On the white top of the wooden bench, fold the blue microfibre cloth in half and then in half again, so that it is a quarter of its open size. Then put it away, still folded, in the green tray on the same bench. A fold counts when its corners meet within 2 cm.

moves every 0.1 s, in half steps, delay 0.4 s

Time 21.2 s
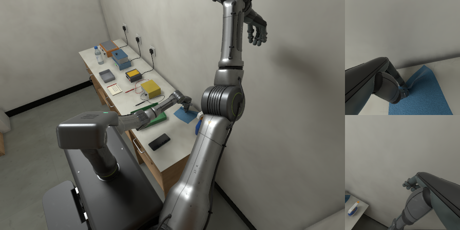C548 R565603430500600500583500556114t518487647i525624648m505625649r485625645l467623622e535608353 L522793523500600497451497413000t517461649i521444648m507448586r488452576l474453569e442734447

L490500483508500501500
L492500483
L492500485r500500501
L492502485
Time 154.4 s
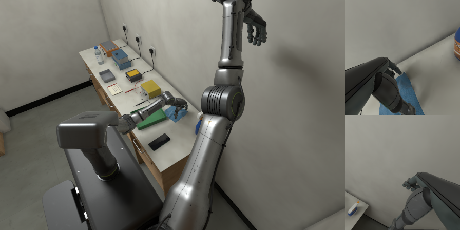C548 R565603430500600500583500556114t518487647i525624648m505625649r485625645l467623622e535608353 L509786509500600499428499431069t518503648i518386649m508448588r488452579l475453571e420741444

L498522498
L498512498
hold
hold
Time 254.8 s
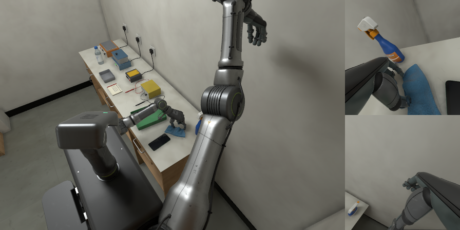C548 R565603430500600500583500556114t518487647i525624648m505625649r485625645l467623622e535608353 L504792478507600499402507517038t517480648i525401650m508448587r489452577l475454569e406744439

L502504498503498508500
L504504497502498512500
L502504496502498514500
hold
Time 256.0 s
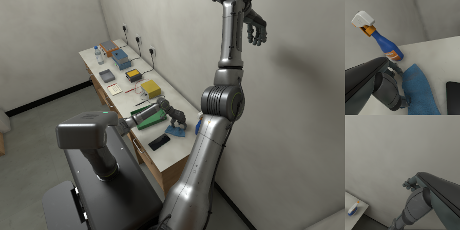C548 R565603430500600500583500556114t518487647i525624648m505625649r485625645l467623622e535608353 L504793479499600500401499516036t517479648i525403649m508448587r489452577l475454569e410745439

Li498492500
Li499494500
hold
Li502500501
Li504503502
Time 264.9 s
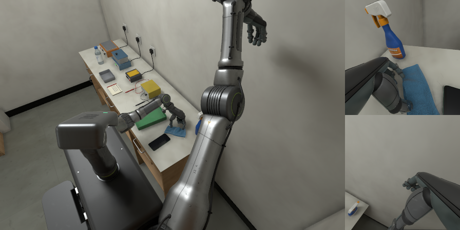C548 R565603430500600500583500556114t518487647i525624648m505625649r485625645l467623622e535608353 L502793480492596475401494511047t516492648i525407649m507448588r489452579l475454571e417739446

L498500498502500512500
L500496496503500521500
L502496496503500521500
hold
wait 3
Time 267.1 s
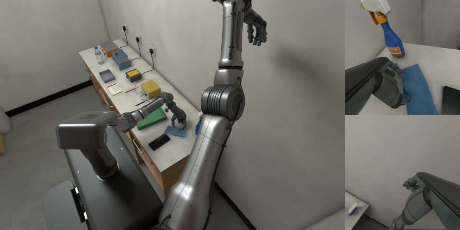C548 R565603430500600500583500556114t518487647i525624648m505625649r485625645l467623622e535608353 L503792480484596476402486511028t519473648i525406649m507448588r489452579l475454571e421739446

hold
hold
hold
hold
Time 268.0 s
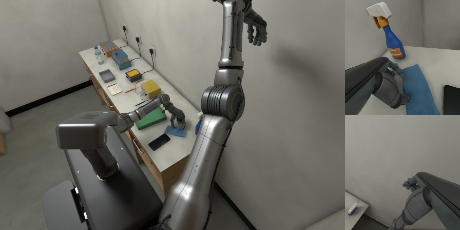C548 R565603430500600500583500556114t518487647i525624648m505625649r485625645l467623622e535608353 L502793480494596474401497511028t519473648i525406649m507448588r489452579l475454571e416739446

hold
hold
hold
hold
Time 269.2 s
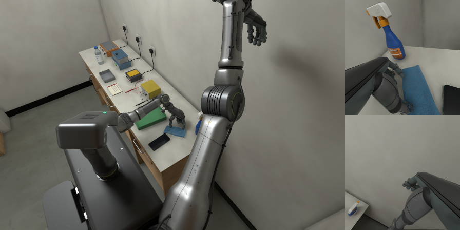C548 R565603430500600500583500556114t518487647i525624648m505625649r485625645l467623622e535608353 L502792480494596474401496511050t516495648i525405649m507448588r489452579l475454571e415739446

hold
L500490496
hold
hold
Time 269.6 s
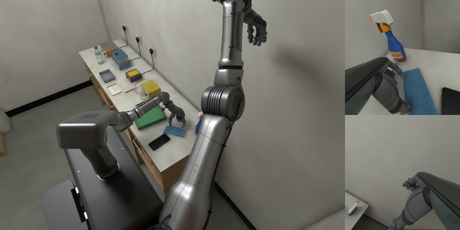C548 R565603430500600500583500556114t518487647i525624648m505625649r485625645l467623622e535608353 L502786480493597475401496511050t516495648i525405649m507448588r489452579l475454571e414737448

hold
hold
hold
L499496496
hold
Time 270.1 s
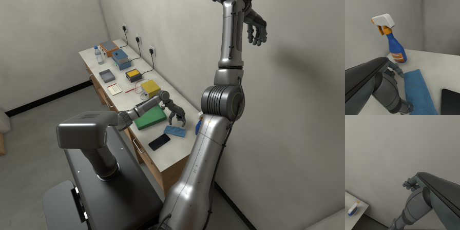C548 R565603430500600500583500556114t518487647i525624648m505625649r485625645l467623622e535608353 L502785480493596475401496511050t516495648i525405649m507448588r489452579l475454571e414737448

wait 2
L497494492504484500500t502497500i493501500
L496492487508470499500t502494500i493505500
L494492483512456500500t501491500i494509500
L494490481514452500500t500489500i498511500
L494490481514450500500t500489500i499505500
L497490479514450500500t500489500i500505500
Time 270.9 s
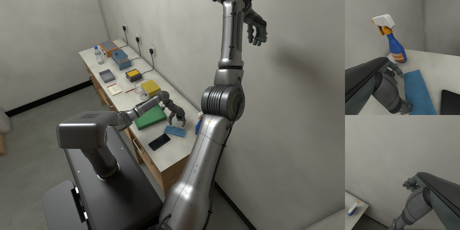C548 R566603430500600500583500556114t518487647i525624648m505625649r485625645l467623622e535608353 L502785479494597476400496505047t517492648i520407649m507448588r489452579l475454571e411738447

L496492481512450500500t500489500
L498492482512452500500t501498499i501506499
L496492483512452501500t502488497i502515496m500500498r500499497l500499498
L496494481512450501500t500499500i499500500m500500501r499500500l500500499
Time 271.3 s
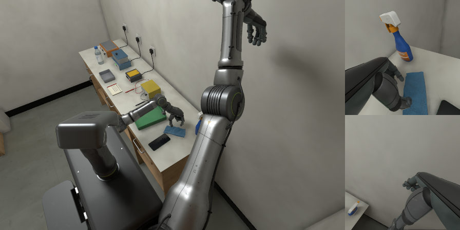C548 R565603430500600500583500556114t518487647i525624648m505625649r485625645l467623622e535608353 L501784477500598482403496478029t517479648i518416650m508448588r489452579l475454571e403742441

L498496484512450503500t500498501i499496501m500500501l500500501
L498498484510450503500t500499500i500498500m500500501r500500501l500500501
L500500484508450503500t500499500i500497500
L500500486507450505500
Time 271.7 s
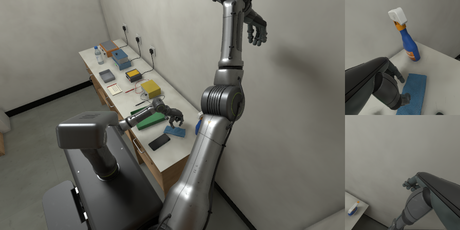C548 R565603430500600500583500556114t518487647i525624648m505625649r485625645l467623622e535608353 L501783475503599489412498452014t519469647i519426647m508448587r488452577l475453570e401748434

L500502486507450505500
L500504486507450507500
L502504486505450507500
L502504486505450507500
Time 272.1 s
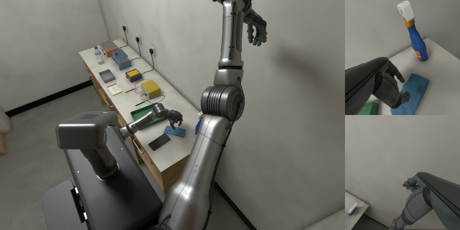C548 R565603430500600500583500556114t518487647i525624648m505625649r485625645l467623622e535608353 L501783473505600494429499429018t518470647i519420649m508448588r488452578l475453571e404754425

L502504486505450507500
L502506486505452507500
L501504488505464505500
L501502492
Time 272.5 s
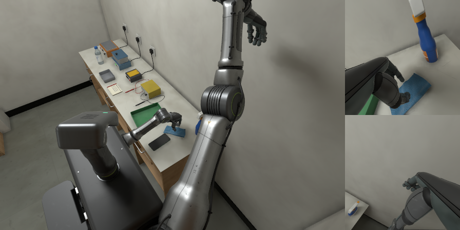C548 R565603430500600500583500556114t518487647i525624648m505625649r485625645l467623622e535608353 L501784472503600498451500413019t518471648i518419649m508448588r488452578l475453571e412759416

L500500496502492502500
hold
hold
hold
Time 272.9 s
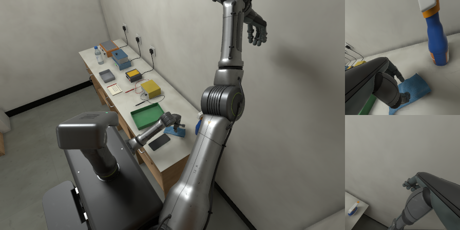C548 R566603430500600500583500556114t518487647i525624648m505625649r485625645l467623622e535608353 L501785470501600501472501404019t518470648i518419649m508448588r488452578l475453571e420762408

L502520496
L502538496500502502500
L500546496
L500538496
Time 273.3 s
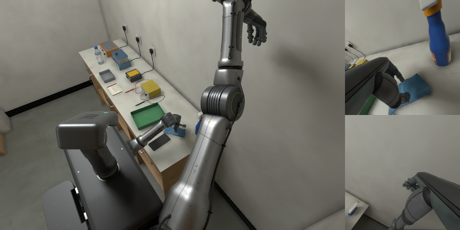C548 R565603430500600500583500556114t518487647i525624648m505625649r485625645l467623622e535608354 L501785471501600501473501404019t518470648i518419649m508448588r488452578l475453571e421762408

L498524498
L498514498
L498506498t500497500i500502500
Lt500493499i500506499m500500497r500500498l500500498
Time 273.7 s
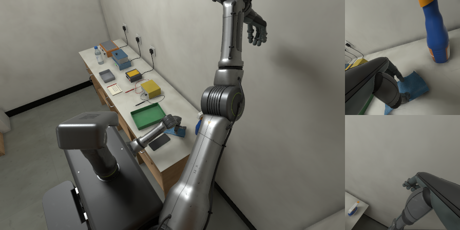C548 R566603430500600500583500556114t518487647i525624648m505625649r485625645l467623622e535608353 L501791470500600500472500404019t518470648i518419649m508448588r488452578l475453571e421762406

Lt500489498i501510498m500500496r500500496l501500497
Li501508498m500500496
Lt500497500i500503500m500500496r500500496l501499497
Lt500502501i499498501m500500496r500500497l501500497
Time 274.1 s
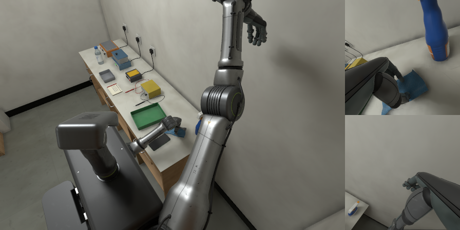C548 R565603430500600500583500556114t518487647i525624648m505625649r485625645l467623622e535608354 L501793470500600501472501404018t518469648i518419649m508448588r488452578l475453571e420763405

Lm500500496r500500497l500500497
L499502496500502500500m500499498r499499498l500499498
L503502492500516500500m500500501r499499500l500499500
L507502489500532500500t500502501m500500503r500499502l500500502
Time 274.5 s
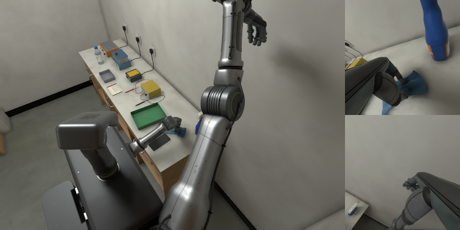C548 R565603430500600500583500556114t518487647i525624648m505625649r485625645l467623622e535608354 L501793471500600501472501404005t518461646i519427648m508448582r489452573l475453566e420763405

L512502481500544500500t500503501i500498501r500500503
L515502476498548500500i500498501m500500503l500501502
L518502468498550500500r500500502l501501502
L521504464498552500500m499500503r500500502
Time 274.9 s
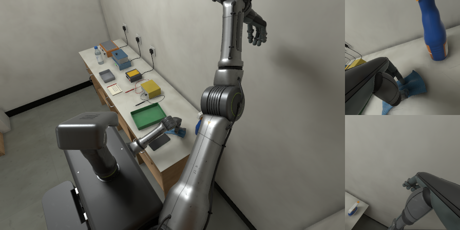C548 R565603430500600500583500556114t518487647i525624648m505625649r485625645l467623622e535608354 L502793470500600501465501406007t518462647i518426648m508448581r488452572l475452565e419763406

L523504459498552500500
L524504453498552500500r500500501l500500501
L525504447498550500500r500500501
L528504441498550500500m500500501
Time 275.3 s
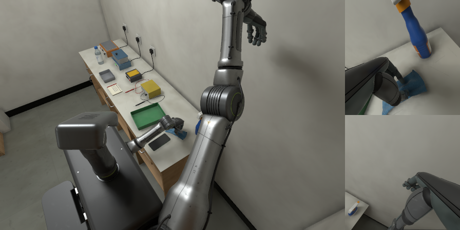C548 R565603430500600500583500556114t518487647i525624648m505625649r485625645l467623622e535608354 L505793466500600501442501419009t518463647i518424649m508448584r488452575l475453568e416762407

L528504439498546500500
L530504437498544500500
L530504435498538500500
L532504436498534500500l500500501
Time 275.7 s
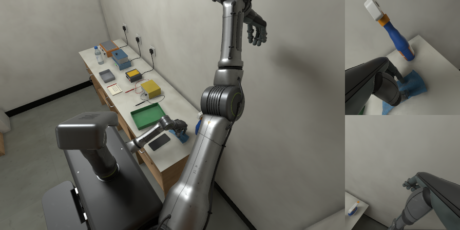C548 R565603430500600500583500556114t518487647i525624648m505625649r485625645l467623622e535608354 L509793459500600501422501438009t518464647i518424649m507449586r488452577l475453569e415763406

L532504436498528500500t500501500r500500501
L532504436498522500500
L532504436498516500500
L534504436498512502500
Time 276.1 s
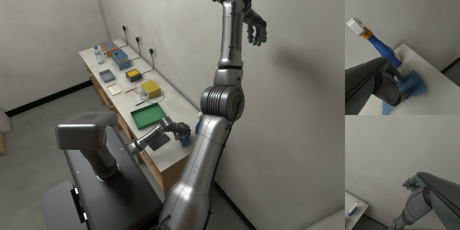C548 R565603430500600500583500556114t518487647i525624648m505625649r485625645l467623622e535608353 L514793450500600501410501456009t518464647i518424649m507449586r488452577l475453569e418764402

L534504436
L534504440
L524504457
L513504473500502500500
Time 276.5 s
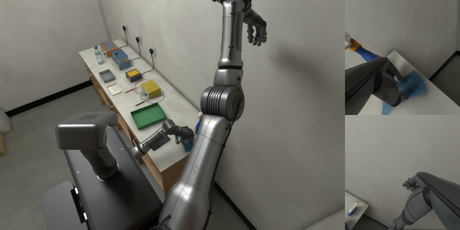C548 R565603430500600500583500556114t518487647i525624648m505625649r485625645l467623622e535608354 L519793442501600501406501465010t517464647i518424649m507449586r488452577l474453570e422765397

hold
hold
hold
hold
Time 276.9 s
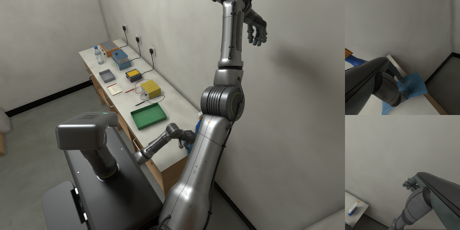C548 R565603430500600500583500556114t518487647i525624648m505625649r485625645l467623622e535608354 L524793434500600500405500467010t517465647i519425648m507449586r488452577l474453570e429766388

L499504496
hold
hold
Lt500511501i504499501
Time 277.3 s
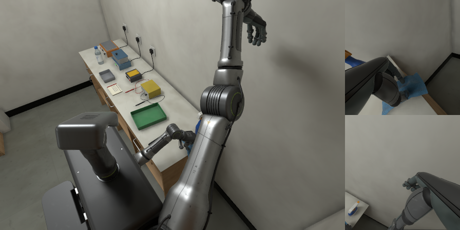C548 R565603430500600500583500556114t518487647i525624648m505625649r485625645l467623622e535608354 L524793433501600501405501468010t517465647i519425649m507449586r488452577l474453570e429766387

hold
hold
Li504499500
hold
hold
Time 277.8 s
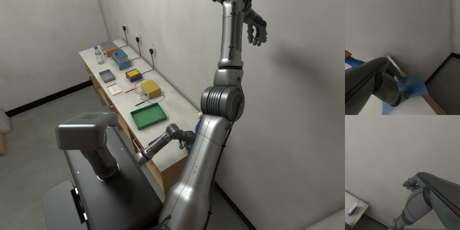C548 R565603430500600500583500556114t518487647i525624648m505625649r485625645l467623622e535608354 L525793433501600501405501468014t517468648i521425649m507449586r488452577l474453570e429766387

hold
hold
hold
hold
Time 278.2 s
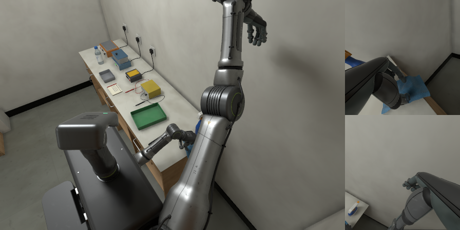C548 R565603430500600500583500556114t518487647i525624648m505625649r485625645l467623622e535608354 L525793433501600500405501468018t517473648i525425649m507449586r488452577l474453570e429766387

L501504492
L501504488
L497504496
L489504507
L480504516
L475504521
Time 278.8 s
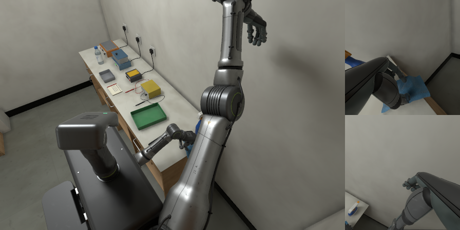C548 R565603430500600500583500556114t518487647i525624648m505625649r485625645l467623622e535608354 L525793433501600500405501468019t516474648i525425649m507449586r488452577l474453570e430766387

L473504525
L475504525
L474504527
L475504525
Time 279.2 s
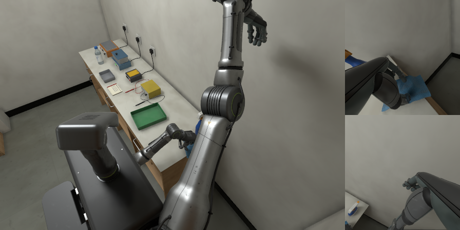C548 R566603430500600500583500556114t518487647i525624648m505625649r485625645l467623622e535608354 L523793434501600500405501468020t518474648i526424649m507449586r488452577l474453570e428766389

L473504525
L473504525
L473504525
L472502527
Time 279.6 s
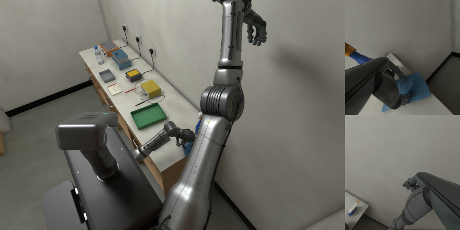C548 R565603430500600500583500556114t518487647i525624648m505625649r485625645l467623622e534608354 L519793439501600500405501468020t518474648i526424649m507449586r488452577l474453570e424765394

L472504531500496500500
L471504535500492500500
L479504526
L486504516
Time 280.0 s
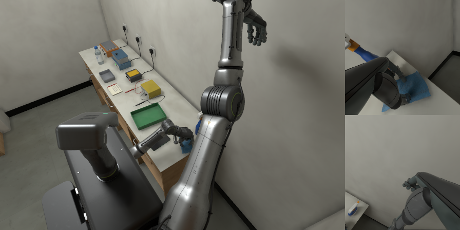C548 R565603430500600500583500556114t518487647i525624648m505625649r485625645l467623622e535608354 L516793443501600500405501468020t518474648i526424649m507449586r488452577l474453570e419765399

hold
hold
hold
hold
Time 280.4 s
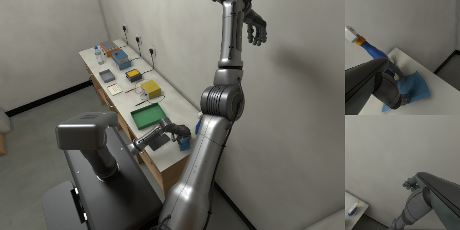C548 R565603430500600500583500556114t518487647i525624648m505625649r485625645l467623622e535608354 L512793447501600500406501465020t518474648i526424649m507449586r488452577l474453570e415764403

L496498498
L496490498
L498476498
L500462498500502500500
L503460494500514500500
L505466491500528500500i499499500m500500501
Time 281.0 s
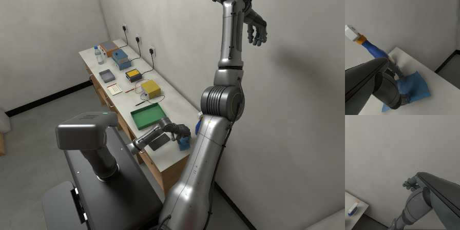C548 R565603430500600500583500556114t518487647i525624648m505625649r485625645l467623622e535608354 L512793448501600500406500465020t518475648i526424649m507449586r488452577l474453570e415763403

L505474489500540502500
L507480489500544502500
L507484489500546502500
L509486489500546500500
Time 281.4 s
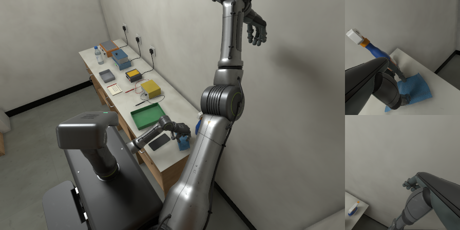C548 R565603430500600500583500556114t518487647i525624648m505625649r485625645l467623622e535608354 L512788447500600500405500468021t517475648i526424649m507449586r488452577l474453570e415762407

L507490489498546500500
L508492487498546500500
L507494489498546500500
L507496489498546500500
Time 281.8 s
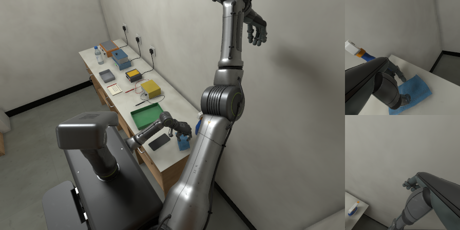C548 R565603430500600500583500556114t518487647i525624648m505625649r485625645l467623622e535608353 L513785446499600500400499491022t517475648i525423649m507449587r488452577l474453570e417760413

L509496489498546500500
L509496489500546500500
L509496489500546500500
L509496489500546500500
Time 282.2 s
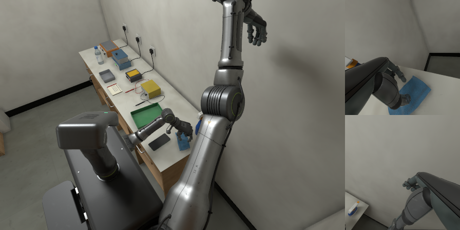C548 R565603430500600500583500556114t518487647i525624648m505625649r485625645l467623622e535608354 L515784444499600500401499517022t517475648i525423649m507449587r488452577l474453570e419757419

L507498489498546500500
L507496489498544500500
L505498493498532500500
hold
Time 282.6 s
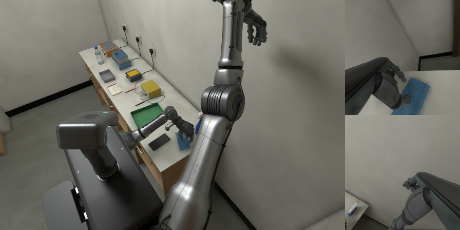C548 R565603430500600500583500556114t518487647i525624648m505625649r485625645l467623622e535608354 L516784443499600500409499541022t517475648i525423649m507449587r488452577l474453570e424755422

L500498496500508500500
hold
hold
hold
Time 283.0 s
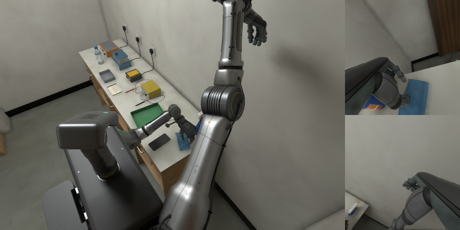C548 R566603430500600500583500556114t518487647i525624648m505625649r485625645l467623622e535608354 L518784442500600500420500560022t517475648i525423649m507449587r488452577l474453570e429754425

L513498492507492511500
L530496488513486522500
L542494483520482531500
L549494480524480533500
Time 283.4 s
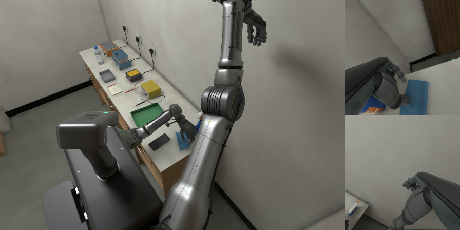C548 R565603430500600500583500556114t518487647i525624648m505625649r485625645l467623622e535608354 L518784442500600500422500562022t517475648i525423649m507449587r488452577l474453570e429753425

L549494480524480535500
L547496480524478535500
L547498482522478537500
L547500482522478537500
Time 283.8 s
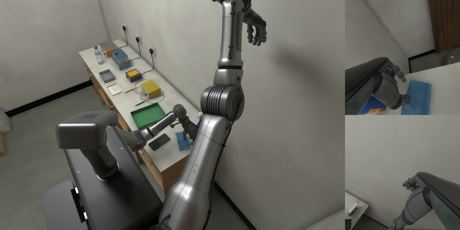C548 R565603430500600500583500556114t518487647i525624648m505625649r485625645l467623622e535608353 L522784441486599507418484555022t517475648i525423649m507449587r488452577l474453570e440754420

L548502484520480537500
L549504482520480537500
L548506484517480538500
L548508484517480538500
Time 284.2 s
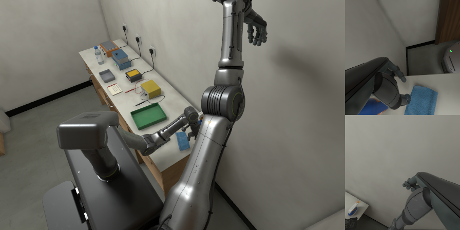C548 R565603430500600500583500556114t518487647i525624648m505625649r485625645l467623622e535608354 L529784439465593515417462542022t517475648i525423649m507449587r488452577l474453570e457752412

L548508484517480538500
L544508483516482536500
L532506488513488526500
L517502492
